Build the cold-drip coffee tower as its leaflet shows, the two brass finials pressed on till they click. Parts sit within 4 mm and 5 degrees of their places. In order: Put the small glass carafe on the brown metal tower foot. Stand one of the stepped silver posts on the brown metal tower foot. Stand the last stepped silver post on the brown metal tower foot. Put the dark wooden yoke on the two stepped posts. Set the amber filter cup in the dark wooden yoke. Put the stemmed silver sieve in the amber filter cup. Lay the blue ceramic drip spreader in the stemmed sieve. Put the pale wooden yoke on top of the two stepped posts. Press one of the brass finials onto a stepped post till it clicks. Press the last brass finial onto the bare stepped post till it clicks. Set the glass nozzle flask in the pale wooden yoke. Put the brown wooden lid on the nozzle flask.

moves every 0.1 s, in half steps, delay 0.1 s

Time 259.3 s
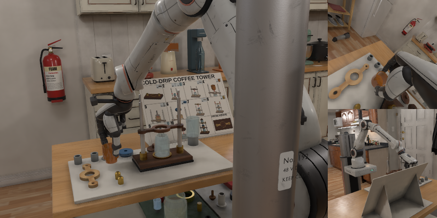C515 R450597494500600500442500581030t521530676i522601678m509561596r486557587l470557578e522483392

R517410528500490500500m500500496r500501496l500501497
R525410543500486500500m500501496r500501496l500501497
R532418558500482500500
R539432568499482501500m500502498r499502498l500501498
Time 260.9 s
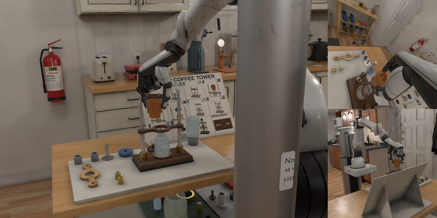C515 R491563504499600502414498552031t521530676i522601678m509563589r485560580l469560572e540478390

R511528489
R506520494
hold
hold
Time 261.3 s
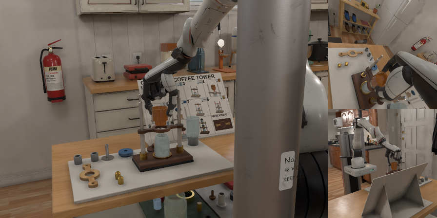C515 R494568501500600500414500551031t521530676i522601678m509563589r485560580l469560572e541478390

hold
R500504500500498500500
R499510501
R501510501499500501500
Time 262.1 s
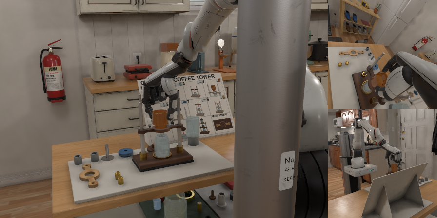C515 R494572502499600499414500551031t521530676i522601678m509563589r485560580l469560572e541479391

R503516497
R501514499
R501508499
hold
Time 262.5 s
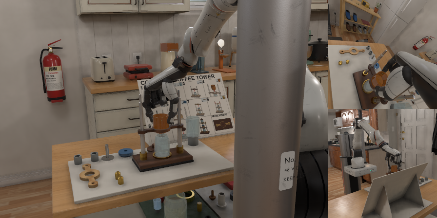C515 R495575502499600499414500551031t521530676i522601678m509563589r485560580l469560572e541479392

R500502497
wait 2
R503500497t502509499i501491498r500501499
Rt500503500i500497500r500501500
R503498497t500499500i500501500r500499500
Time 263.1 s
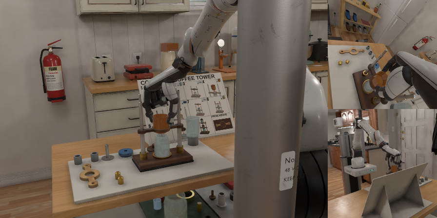C515 R495575502499600500414500551031t522530676i522601678m509563589r486560580l469560572e541479392

R501494499i500501500r500499500
R501488499t500498500i500502500
R501478499t500498500i500502500
R500466500t500494500i500506500m500499502r500500502l500499502
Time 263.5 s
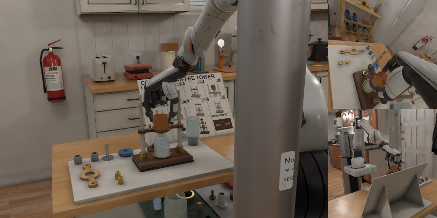C515 R495575502500600500414500551034t521528677i521603678m509563589r486559580l469560572e541479392

R497458503t500494500i500508500m500499508r500499506
R484460513t500495500i500506500m500499508r500499505l501497507
R470466524m500500509r500498509l501498504
R455480539500498500500m500500508l501498507
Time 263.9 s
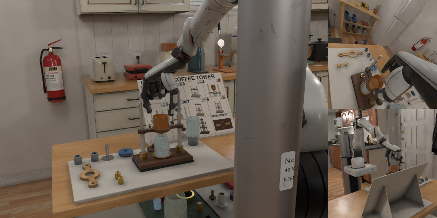C515 R493566503499600500414500551043t521522677i521611678m509562596r486558584l469558575e541479391

R442492549501496501500r500499506l501499506
R428504549501494501500m500500504r500500503
R419512543503492500500r500500502
R408516529503492500500l500500501
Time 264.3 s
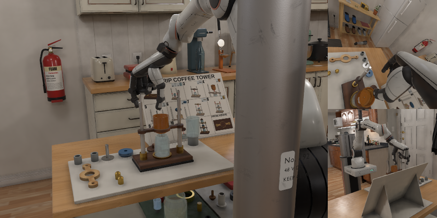C515 R481565513500600499412500548044t521521677i521612678m509562604r486557592l470556583e536486402

R401520514503494500500r500500501
R402524492501494501500
R407528477503492503500
R420544476503492503500
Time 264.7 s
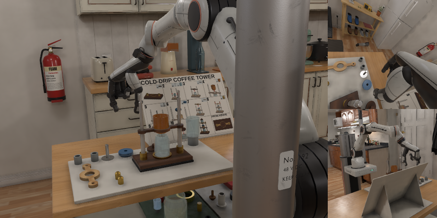C515 R460569517501600499410501543044t521521677i521612678m509562605r486557594l469556584e526495410

R438560480503494503500
R458574486
R473574490501498501500
R487564496501498501500
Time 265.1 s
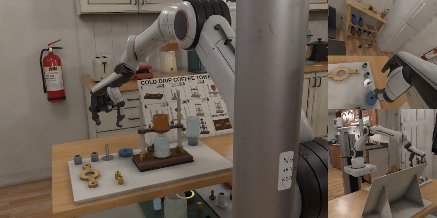C515 R445582513500600500408501539044t521521677i521612678m509562605r486557594l469556584e520499412

R496548499
R503532500
R503516500
R503506500
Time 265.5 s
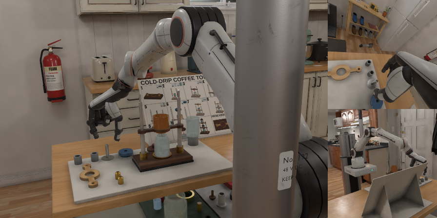C515 R443593512500600500408500538044t521521677i521612678m509562605r486557594l469556584e518502414

hold
hold
R501498499
Rt500504500i500497500
Rt500506500i500495500
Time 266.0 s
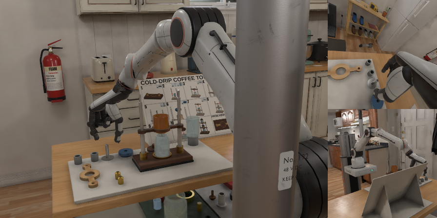C515 R443594513500600500408500538044t521521677i521612678m509562605r486557594l469556584e518503414

R501500499i500495500
R501502499t500505500i500495500
R503504497t500504500i500494500
R503506497t500504500i500494500
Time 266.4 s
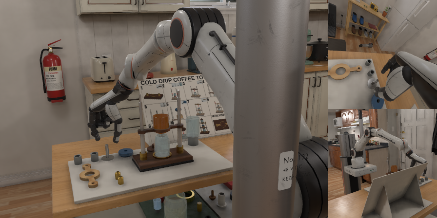C515 R443595513500600500408500538035t521528677i521605678m509562605r486557594l469556584e518503414

R501508499t500504500i500494500
R501508499t500504500i500494500
R501508496t500504500i500494500
R501508496t500504500i500494500
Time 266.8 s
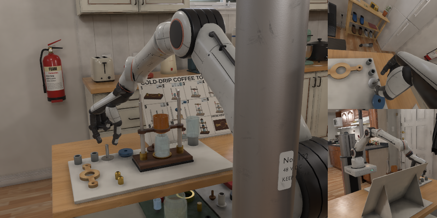C515 R443597513500600500408500538026t521533677i522598678m509562605r486557594l469556584e518503414

R501508499t500504500i500494500
R503508500t500504500i500494500
R504508499t500504500i500494500
R503506497t500505500i500494500
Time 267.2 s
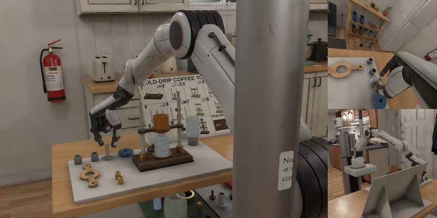C515 R443600512500600500408500538018t521537677i522591679m509562605r486557594l469556584e518504415

R501502499t500505500i500493500
R500500500t500505500i501493500
Rt500505500i501493500
R501500499t500505500i501493500
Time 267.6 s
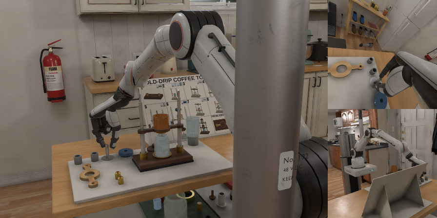C515 R443601512500600500408500538008t522543677i523582679m509562605r486557594l469556584e518504415

Rt500505500i501493500
Rt500505500i501494499
R504498499t499501500i500496499
Rt500505498i501493497m500500499r500500499l501500499
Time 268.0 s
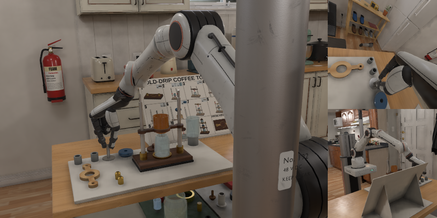C515 R443601512500600500408500538001t522547677i523577679m509562605r486557594l469556584e517504415

Rt501509497i502490496m500499495r500500496l501501496
R501498499t501512496i502489496
R501496499t501511497m500500495r500500496l501501496
R500490500m500500495r500500496l501501497
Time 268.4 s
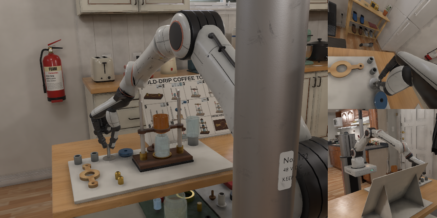C515 R443601512500600500408500538000t521548676i524576678m509561601r486557590l470556581e518504415

R500480500r500500496l501501497
R507466501m500500496r500501496l500501497
R514452503m500500496r500501496l500500497
R527436507m500500496r500501496l500501497
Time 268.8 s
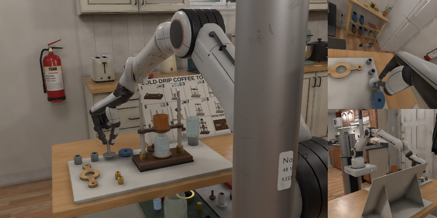C515 R444596513500600500408500538000t521548676i523576678m509562595r486557585l470558577e518503414

R540424512m500500496r499501496l500501497
R555420516
R566422516m500502498r499502498l500501498
R572424516
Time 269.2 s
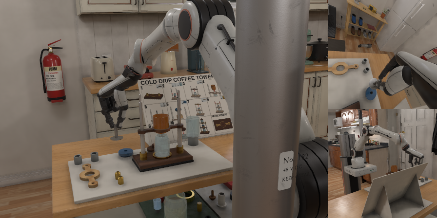C515 R453580516500600501408499538000t521548676i523576678m509562591r486558581l469559573e522499412

R575426513
R575426507t502510497m500501499r500502499
R575430499
R578432482
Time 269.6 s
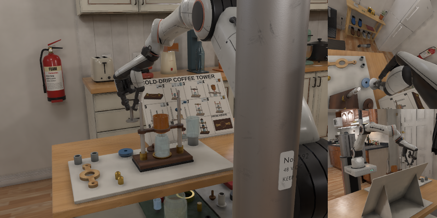C515 R468565518499600501408499538001t522548676i523576678m509564590r486560580l469560572e529495411

R581440465
R578452451
R572462445
R562476449
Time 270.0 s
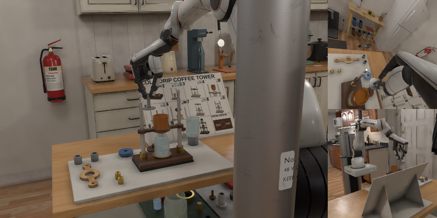C515 R485553510499600501408499539001t522548676i523576678m509564589r486561579l469560572e537486402

R551490458
R536508468
R521520476
R510522487
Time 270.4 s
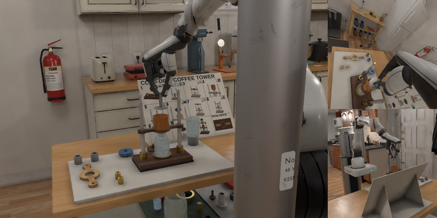C515 R495552502499600501408499538001t522548676i523576678m509564589r486561579l469560572e542479392

R504516493
R501506496
hold
R501498499
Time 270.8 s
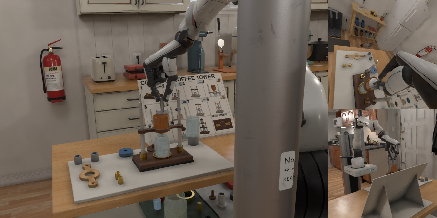C515 R495555501500600500408500538001t522548676i523576678m509564589r486561579l469560572e542479391

hold
R501500499
R499504499503500503500
R496508501503500506500
R496508501
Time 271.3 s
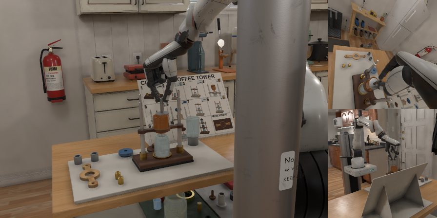C515 R495556502498600501408498538001t522548676i523576678m509564589r486561579l469560572e542479391

R497510500501500501500
R499512499501500501500
R499514499
R500522500
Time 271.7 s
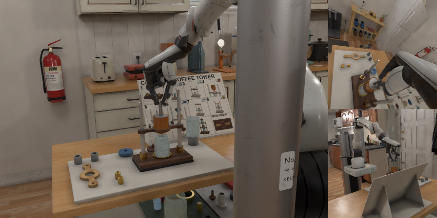C515 R494559502497600502408497538001t522548676i523576678m509564589r486561579l469560572e542479392

R500530497
R500532497
R500526497
R500518497
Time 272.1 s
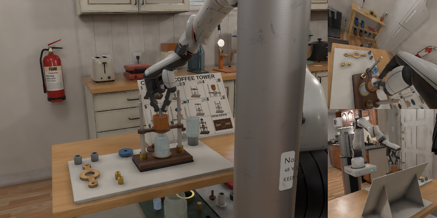C515 R494566502497600502408497538001t522548676i523576678m509564589r486561579l469560572e542480393

R501510499
hold
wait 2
R503498497t501505499i501495499
R503496497t500499500i500499500
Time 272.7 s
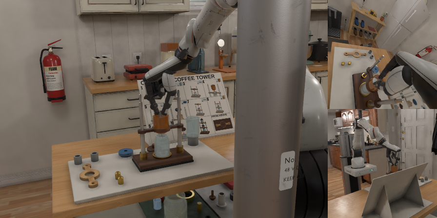C515 R494568502497600502408497538001t522548676i523576678m509564589r486561579l469560572e542480393

Ri500501500
R501494499t500499500i500501500
R500486500t500499500i500502500
R500476500t500498500i499503500
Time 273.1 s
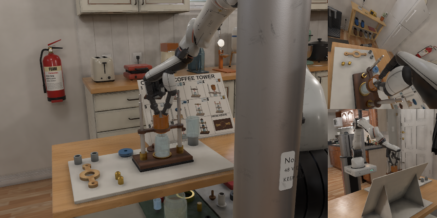C515 R494567502497600502408497538004t522546676i523578679m509564589r486561579l469560572e542480393

R499464501500508500500t500491500i498515500m500497504r500498505l501498504
R496458504500516500500t500487500i498520500m500499505l500498504
R491460511500524500500t500484500i499520499m500499510r500496506l501497508
R489468520500530500500t500483500i500517499m500501507r500498507l500499505
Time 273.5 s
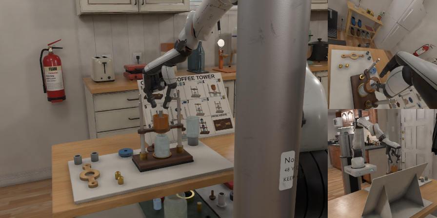C515 R493560503497600502410497544017t522538677i522590679m509562593r486559583l469558575e542479391

R487478524500536500500t500482500i500516499m500500504r500499506l500500504
R489490525500536500500t500483500i500516500m499499506r500501505l500500502
R487498527501538499500t500490500r500500503l501500502
R487506527501538499500t500498500m500500505r500500503l501500502
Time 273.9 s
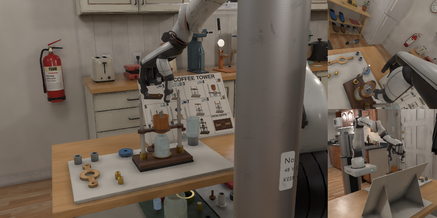C515 R491556508497600501424497565050t521516677i522613678m509562601r486557591l469557581e540478389

R487510524501538499500t500503500l501500502
R487514524501538499500l500499502
R486514523501538499500
R484516521501538499500
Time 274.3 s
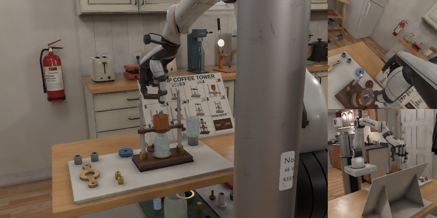C515 R488558514498600501446499584054t521515677i522618678m509562605r486557594l470556584e537478390

R483514520501538499500
R483514517501538499500l501500500
R480516514503538497500
R477518511503538497500
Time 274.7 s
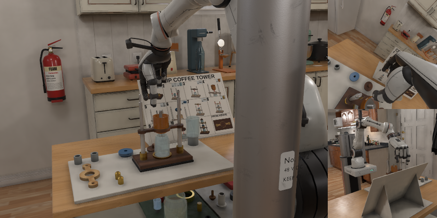C515 R484561519498600500472499596053t521515677i522618678m509562606r486557594l469555584e533480392

R476520510500538497500
R476522507500538497500
R475522503500538497500
R470524498500536497500
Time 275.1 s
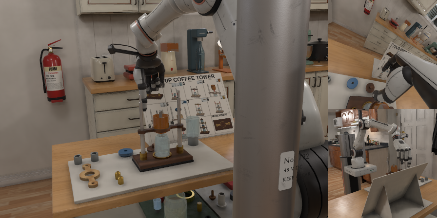C515 R479566522499600500501500600053t521515677i522618678m509562606r486557594l470556584e527483395

R456534493500534497500
R442550487500528497500
R438570486500516497500
R445584487
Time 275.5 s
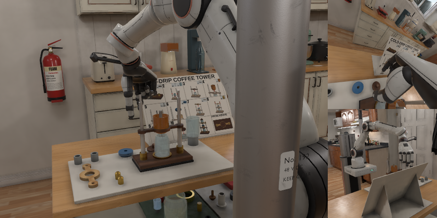C515 R470573521500600500526500597053t521515677i522618678m509562606r486557594l470556584e518489399

R465590490500500500500
R482590493
R494576494
R497558494
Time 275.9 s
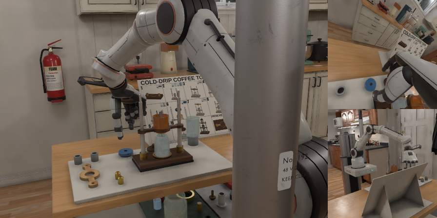C515 R461592519501600500528500596053t521515677i522618678m509562606r486557594l470556584e511496404

R500536497
R501522499
R501510499
hold
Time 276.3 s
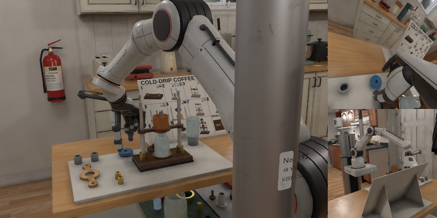C515 R460602518501600500528500596053t521515677i522618678m509562606r486557594l470556584e509499406

hold
hold
hold
R504508499t500503500i500497500
R503518497t500505500i500495500
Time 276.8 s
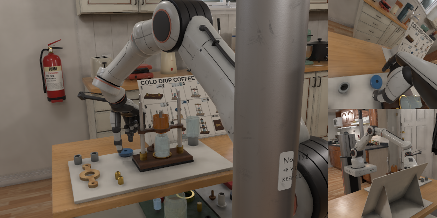C515 R460603518500600500528500596053t521515677i522618678m509562606r486557594l470556584e509499406

R501526496
R501528496t500504500i500495500
R501524499t500504500i500495500
R500516500t500504500i500495500
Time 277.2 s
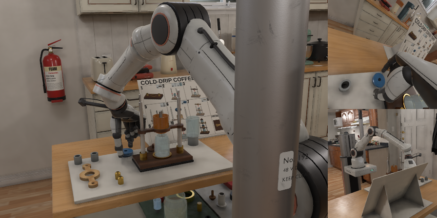C515 R460609518501600500528500596045t521521677i522611678m509562606r486557594l470556584e509501407

R500506500t500504500i500495500
Rt500504500i500495500
Rt500504500i500495500
Rt500505500i500495500
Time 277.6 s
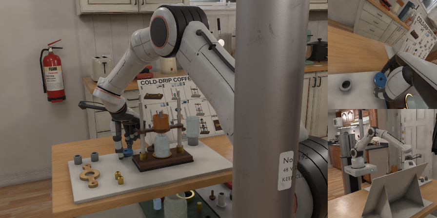C515 R460610518501600500528500596037t522526677i522605678m509562606r486557594l470556584e508502407

Rt500505500i500495500
Rt499500500i499500500
Rt500504499i500496499m500500499r500500499
R503496497t501509498i501491498m500500495r500500496l500501497
R503488497t501513498i501487498l501500496
R503476497i501488498m500500495r500500496l501501496
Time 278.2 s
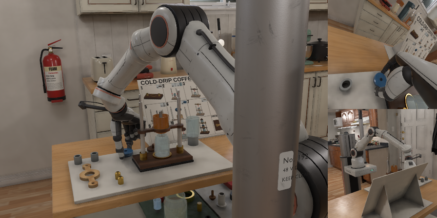C515 R460610518501600500528500596032t521529676i522602678m509562602r486557591l470556582e508502407

R503458497t501512498i501488498m500500496r500500496l501501496
R504442499m500500496r500500496
R507420499m500500496r500501496l500501497
R511406500m500500496r500501496l500501497
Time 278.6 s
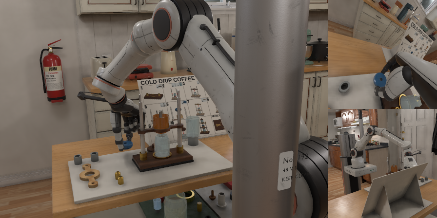C515 R460600518500600500528499596031t521529676i521602678m509562597r486557586l470557578e510498405

R523398506m500500496r500501496l500501497
R537398511500498500500m500500496r499501496l500501497
R552408516500490500500m500501496l500501497
R558420519499480501500r499502498
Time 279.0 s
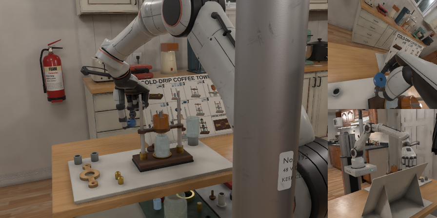C515 R466579520500600501527499596031t521529676i521602678m509562592r486558581l469559574e515492401

R554442514497470500500
R542460506500464500500
R535470499501462501500m500501499r500502499
R533472493501462501500
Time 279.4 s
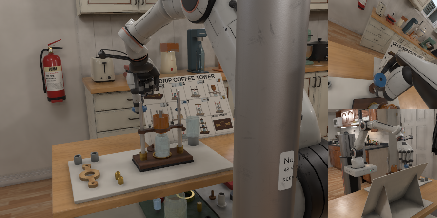C515 R476568522501600500503500600032t521530676i521602678m509563590r486560580l469559572e523486397

R533472490500462500500
R531472489499462501500
R530474485500462503500
R530476479500462503500
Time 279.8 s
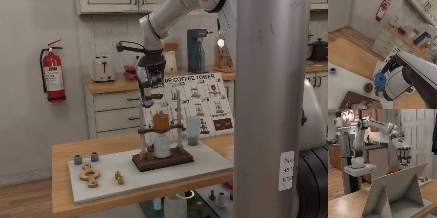C515 R482562520501600500474500597032t521530676i521602678m509564589r486561580l469559572e530482394

R528478475499462501500
R526480472499462501500
R523484469499462501500
R520484466499462501500
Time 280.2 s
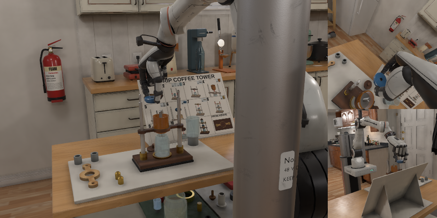C515 R488558515501600501448499585032t521530676i521602678m509564589r486561580l469559572e536479390

R519484465499462501500
R520490463496464501500
R519494459496468501500
R517500458497472500500
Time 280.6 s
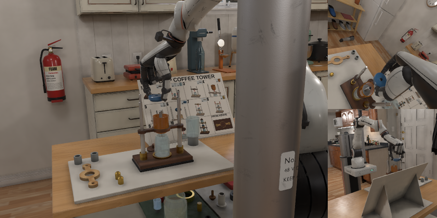C515 R492555508500600502426499567032t521530676i521602678m509564589r486561580l469559572e540477388

R516512462497480500500
R513526470496488501500
R506526483496494501500
R503520494
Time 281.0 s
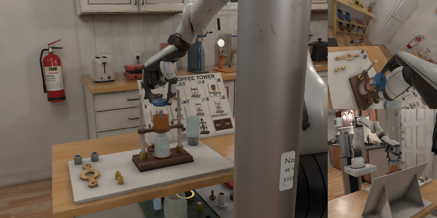C515 R495559501500600501418499557032t521529676i521602678m509564589r486561580l469559572e542476385

R503510497
hold
hold
hold
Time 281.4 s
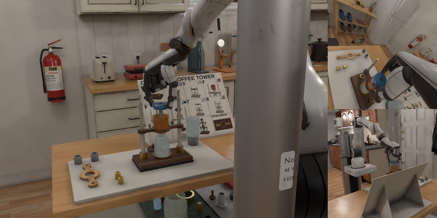C515 R495561501500600500417500557032t521530676i521602678m509564589r486561580l469559572e542476386

R500504500501500499500
R500512500503500500500
R499514499
R501510499
R501512499
